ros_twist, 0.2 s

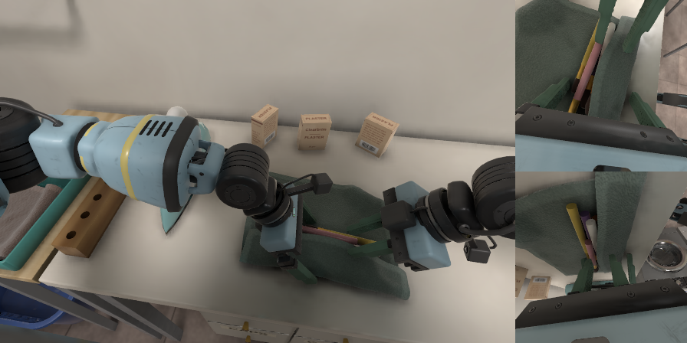R 416 -125 884, 7 56 -82, -100 0 -8, 29. L 415 -52 840, -3 -56 -83, -100 0 4, 108. Base. Head 9 49. Camera 201 12 1278, 65 10 -75, 15 -99 0

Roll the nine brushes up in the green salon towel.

right_twist: {linear: {x: -0.010, y: 0.000, z: -0.002}, angular: {x: 0.01, y: -0.03, z: 0.00}}
right_gripper: {position: 0.032}
left_twist: {linear: {x: 0.000, y: 0.000, z: 0.000}, angular: {x: 0.00, y: 0.00, z: 0.00}}
left_gripper: {position: 0.108}
cmd_vel: {linear: {x: 0.000, y: 0.000}, angular: {z: 0.00}}
head: {pan: 0.00, tilt: 0.00}
